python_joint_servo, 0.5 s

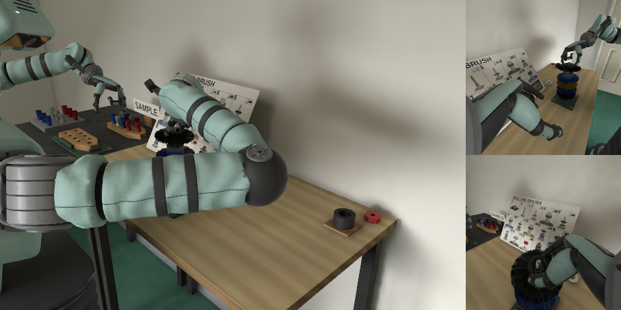R joints 89 60 -53 123 86 -67 111, 491 4 212, -12 63 -76, 98 19 0, 25, tips 13 13 105, 12 65 105, 6 38 54. L joints 39 93 -9 111 156 -75 28, 443 251 221, -36 -53 -77, -83 55 0, 41, tips 12 -2 104, 12 -76 106, 5 -37 62. Torso joints 156. Base. Camera -31 -766 537, 63 67 -39, 73 -68 0
right.servo_j([1.545, 1.044, -0.933, 2.147, 1.498, -1.171, 1.933])
right.gripper.move(0.025)
right.move_thumb(0.013, 0.013, 0.105)
right.move_index(0.012, 0.065, 0.105)
right.move_middle(0.006, 0.038, 0.054)
left.servo_j([0.681, 1.621, -0.160, 1.930, 2.718, -1.305, 0.490])
left.gripper.move(0.041)
left.move_thumb(0.012, -0.002, 0.104)
left.move_index(0.012, -0.076, 0.106)
left.move_middle(0.005, -0.037, 0.062)
torso.move(0.156)
base.move(0.000, 0.000, 0.000)

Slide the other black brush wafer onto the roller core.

right.servo_j([1.526, 1.039, -0.938, 2.154, 1.471, -1.164, 1.936])
right.gripper.move(0.010)
right.move_thumb(0.013, 0.021, 0.104)
right.move_index(0.013, 0.057, 0.104)
left.move_thumb(0.012, -0.003, 0.104)
